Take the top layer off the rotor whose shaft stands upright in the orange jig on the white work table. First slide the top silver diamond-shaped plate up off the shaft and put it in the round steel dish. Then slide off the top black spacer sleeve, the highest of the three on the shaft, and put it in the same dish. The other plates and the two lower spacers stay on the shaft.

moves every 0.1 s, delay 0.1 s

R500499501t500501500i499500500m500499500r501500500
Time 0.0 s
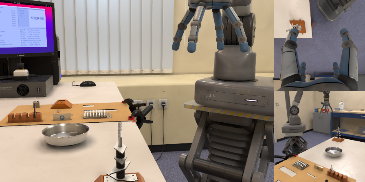C510 R536503399500600499581499441126t500427623i572500623m500572623r428500623e566430459

R496500501t500512500i488500500m500488500r512500500
R489503502
R478506501t500511499i490500499m500490499r510500499
R467510500t500507499i490500499m500490499r510500499
R460514501500499500500t500506500i489500500m500489500r511500500
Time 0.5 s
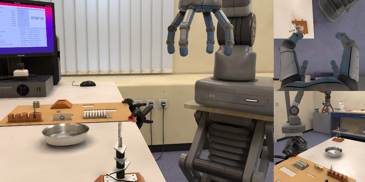C510 R527506399500600499581499441104t500441623i558500623m500558623r442500623e561432456

R456517501t500505500i489500500m500489500r511500500
R455519500t500505500i495500500m500495500r505500500
R455522500500499501500t500506500i496500500m500496500r504500500
R458526501t500499500i497500500m500497500r503500500
R462530501t500507500i482500498m500482498r518500498
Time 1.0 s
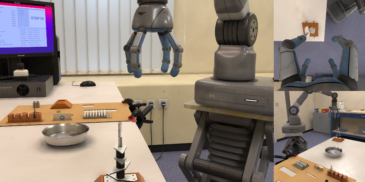C510 R503518398500600500582500442086t500449623i548500623m500548623r452500623e546443448

R468535500t500503500i499500500m500499500r501500500
R474540500500499500500t500508500i492500500m500492500r508500500
R483539501t500501500i508500501m500508501r492500501
R491535501
R497527501
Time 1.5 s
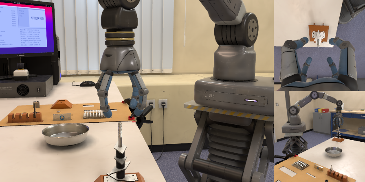C510 R491539398501600500582499443078t500454623i544500624m500544624r456500624e536457443

R500518501t500499500
R501510501
R500504501
R500500501
hold
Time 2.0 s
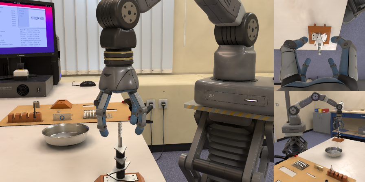C510 R490545398500600500582500443081t500453623i547500624m500547624r453500624e535460442

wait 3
R501498501
R501498502
hold
hold
R500499501t500501500i499500500m500499500r501500500
R500504501t500512500i489500500m500489500r511500500
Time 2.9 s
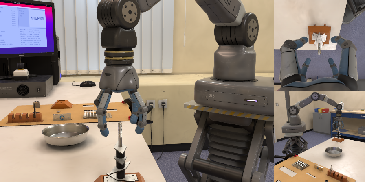C510 R491544398500600500582500443081t500453623i547500624m500547624r453500624e535459442

R500509501
R501514500500499500500t500512500i488500500m500488500r512500500
R501517500t500510500i488500500m500488500r512500500
R500515500t500509498i487500497m500487497r513500497
R500511501t500504500i495500500m500495500r505500500
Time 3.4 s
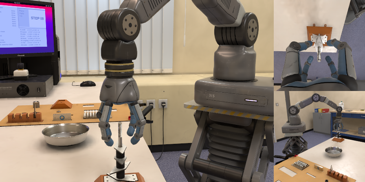C510 R491552397500600500583500444047t500470623i531500623m500531623r469500623e534463440

R500508501t500509497i487500496m500487496r513500496
R501506501t500517494i476500490m500476490r524500490
R501503501t500499501i501500501m500501501r499500501
R500501501i509500503m500509503r491500503
hold
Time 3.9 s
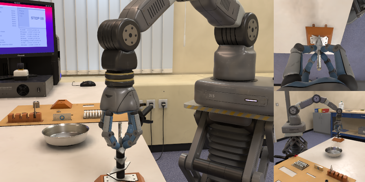C510 R491555397500600500583500444029t500476622i519500620m500519620r481500620e533465440

Ri512500503m500512503r489500503
Ri504500501m500504501r496500501
hold
Rt500506500i496500500m500496500r504500500
Ri495500500m500495500r505500500
Rt500506500i495500500m500495500r505500500
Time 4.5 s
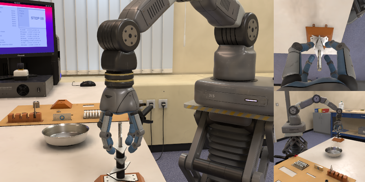C510 R491555397500600500583500444039t500475623i527500623m500527623r473500623e533465440

Rt500506500i495500500m500495500r505500500
Rt500505500i495500500m500495500r505500500
Rt500506500i495500500m500495500r505500500
Rt500500499i497500500m500495500r505500500
Rt500502499i498500499m500499499r502500499
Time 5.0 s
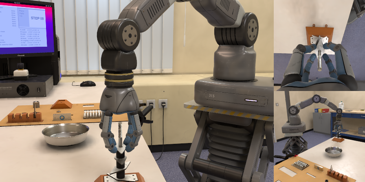C510 R490555397500600500583500444027t500481624i522500624m500521623r479500624e533465440

Rt500508496i491500496m500492496r509500496
Rt500513494i484500492m500485492r515500492
Rt500516493i480500490m500481491r520500490
Rt500510495i486500494m500487494r513500494
Rt500509496i485500493m500486494r514500493
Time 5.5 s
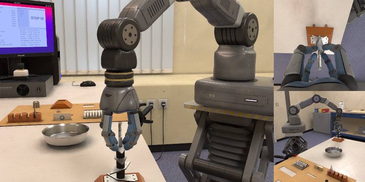C510 R491555397500600500583500444019t500485622i519500622m500518622r483500622e533465440

Rt500510495i484500492m500485493r515500492
Ri483500491m500484492r516500491
Rt500511494i482500491m500483492r517500491
R501499501
R501493502
R500484501
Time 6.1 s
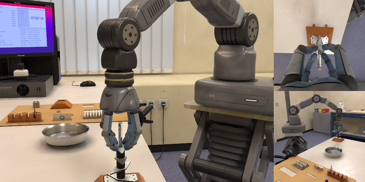C510 R491555397500600500583500444019t500485622i519500622m500518622r483500622e534464440

R500475501
R500470501
R501469502
R500469502
R499468502
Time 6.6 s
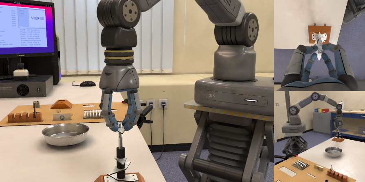C510 R491541398500600500583500444019t500485622i519500623m500518622r483500622e536457443

R497469505
R489475521
R480484537
R475492546
R473498548500500501500
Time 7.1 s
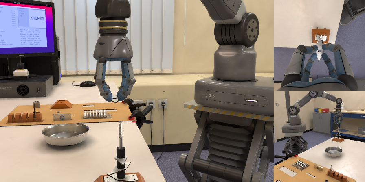C510 R484529408500600500583500444019t500485622i519500623m500518622r483500622e535451451

R473503548
R474505548
R474507547
R474508547500500501500
R474510547
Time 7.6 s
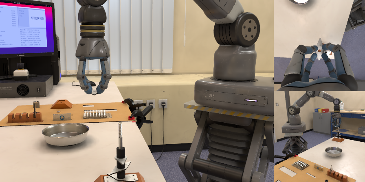C510 R469531434499600500583501444019t500485622i519500623m500518622r483500622e528451462

R475513546500500501500
R475515545
R475517545500500502500
R476520544
R477523542
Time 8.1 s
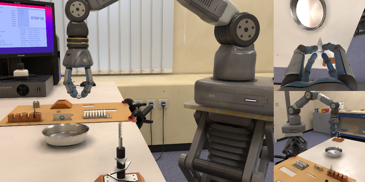C510 R455540458497600499583502444019t500485622i519500623m500518622r483500622e518460473

R478529539
R481533535
R486534526
R491532516500500502500
R496524508
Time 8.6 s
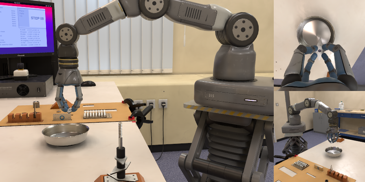C510 R444557476497600499583502444019t500485622i519500623m500518622r483500622e511479480

R499514503
R500506501
hold
R501499500
hold
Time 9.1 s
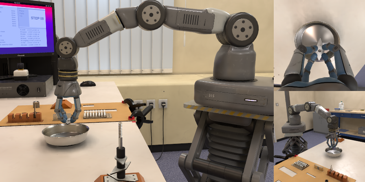C510 R444563477496600499583503444019t500485622i519500623m500518622r483500622e510482481

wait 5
R501499500
hold
hold
hold
R501504500
R501510500
R501518499
R501523499
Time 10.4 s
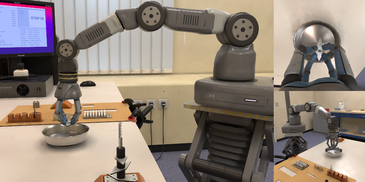C510 R444567477496600499583503444019t500485622i519500623m500518622r483500622e510486480

R500519499
R500513500
R501509501
R501507501
hold
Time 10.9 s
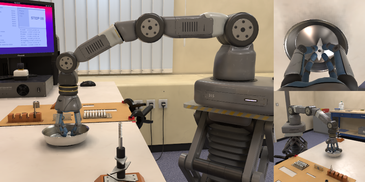C510 R444576476496600499583503444019t500485622i519500623m500518622r483500622e509493480

hold
R501499500
hold
Ri483500491
Rt500506497i488500494m500489495r511500495
Rt500496500i499500498m500500499r500500499
Rt500489501i507500500m500508501r492500501
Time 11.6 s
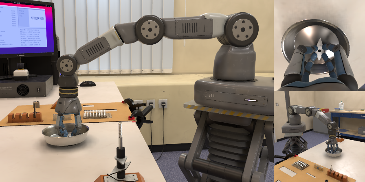C510 R444576476496600499583503444019t500485622i519500623m500518622r483500622e509493480

Rt500487501i509500500m500510501r490500501
Rt500490501i509500501r490500501
Rt500496501i504500501m500504501r495500501
Rm500502501
Rt500501500
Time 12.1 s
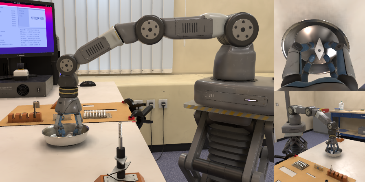C510 R444576476496600499583503444040t500473623i527500623m500526623r473500623e509493480

Rr501500500
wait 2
R501491501m500502500
R501481501
R502467498m500501500
R504456495m500499500
R508451488500500499500m500499500
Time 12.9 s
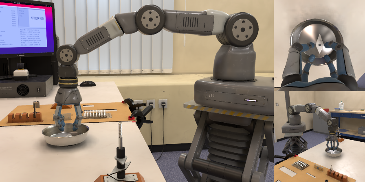C510 R444564475495600499583504444041t500473623i527500623m500528623r473500623e510481480

R513451481
R517454474
R520459469500500499500
R522464465
R523467462
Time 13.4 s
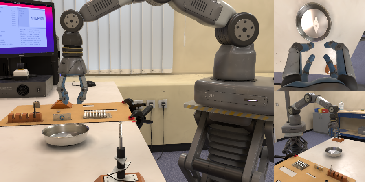C510 R453541460496600500583503444040t500473623i527500623m500527623r473500623e519460473

R524471461500500498500
R525474459
R526477458
R526479457
R527482456500500499500
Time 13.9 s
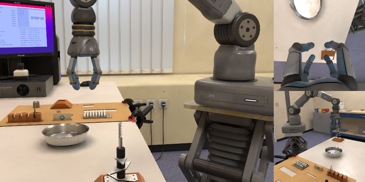C510 R467528437498600500583502444040t500473623i527500623m500527623r473500623e528450463

R527484456
R527487455
R527489455
R527492455500500499500
R527496455
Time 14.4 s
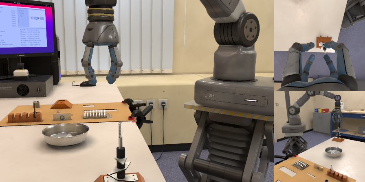C510 R482521413499600500583501444040t500473623i527500623m500527623r473500623e536449452

R525507458
R521519465
R513535480
R505547494
R500552501
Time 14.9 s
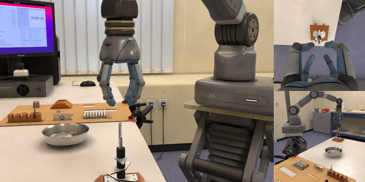C510 R491536397500600501582501443040t500473623i527500623m500527623r473500623e537456443

R499550502499499500500
R500541501
R501531501
R501521501
R500513501
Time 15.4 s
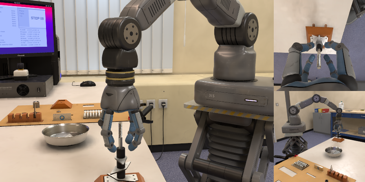C510 R491556397500600500583500444040t500473623i527500623m500527623r473500623e533465439

R500506501
hold
hold
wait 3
R499499502
hold
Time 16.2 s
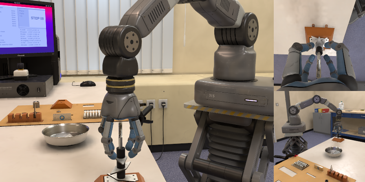C510 R491558397500600500583500444040t500473623i527500623m500527623r473500623e533466439

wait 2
Rt500511500i488500500m500488500r513500500
hold
Rt500511500i488500500m500488500
Rt500504498i493500497m500493497r507500497
Rt500503500i497500499m500496499r503500499
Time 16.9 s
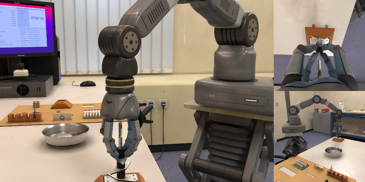C510 R491558398500600500583500444018t500485623i516500623m500516624r485500624e533466439

Rt500504498i494500497m500493497r508500497
Rt500509496i487500494m500487494r514500493
Rt500513493i481500489m500481489r520500488
Rr519500489
Rt500511494i482500490
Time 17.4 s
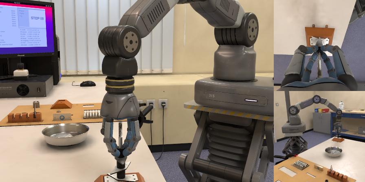C510 R491558398500600500583500444014t500487622i513500622m500513622r487500622e533466439

hold
hold
R501491501
R501482501
R500474501
R500470501
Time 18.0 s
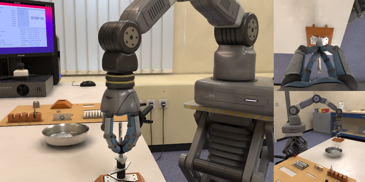C510 R491554398500600500583500444013t500487622i513500622m500513622r487500622e534463440

R500468501
R500468501
R500468501
R500468502
R498468504
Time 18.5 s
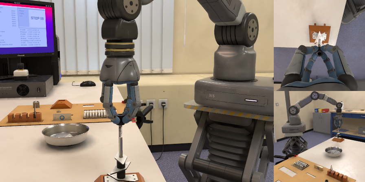C510 R491537398499600500583500444013t500487622i513500622m500513622r487500622e537455443

R495469509
R485477523
R475487538
R470495546500500501500
R469501547500500502500
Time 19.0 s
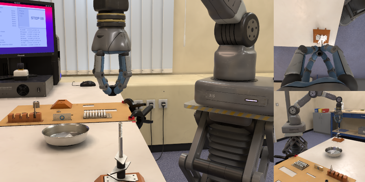C510 R483525409499600500583500444013t500487622i513500622m500513622r487500622e535450452

R469504546500500503500
R469506546500500503500
R470508546500500503500
R470510546500500504500
R470512545500500504500
